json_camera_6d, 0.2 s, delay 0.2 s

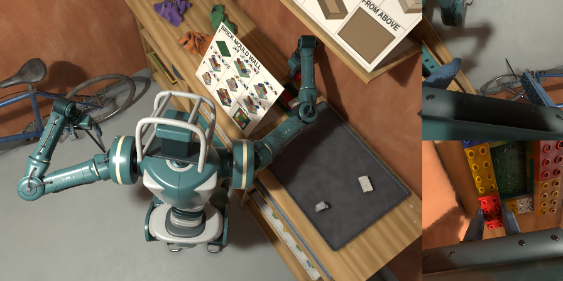R 392 -309 1513, 1 42 91, -85 49 -21, 31. L -518 -32 1342, 0 42 91, -100 -3 2, 110. Base. Camera 1320, 0 -42 -91
{"right": {"position": [0.392, -0.309, 1.513], "rotation": [0.531, 0.767, -0.359, -0.847, 0.486, -0.214], "gripper": 0.031}, "left": {"position": [-0.518, -0.032, 1.342], "rotation": [-0.037, 0.907, -0.419, -0.999, -0.033, 0.017], "gripper": 0.110}, "base": [0.000, 0.000, 0.000]}

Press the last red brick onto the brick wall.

{"right": {"position": [0.392, -0.304, 1.523], "rotation": [0.532, 0.767, -0.358, -0.847, 0.487, -0.215], "gripper": 0.023}, "left": {"position": [-0.518, -0.032, 1.342], "rotation": [-0.037, 0.907, -0.419, -0.999, -0.033, 0.017], "gripper": 0.110}, "base": [0.000, 0.000, 0.000]}
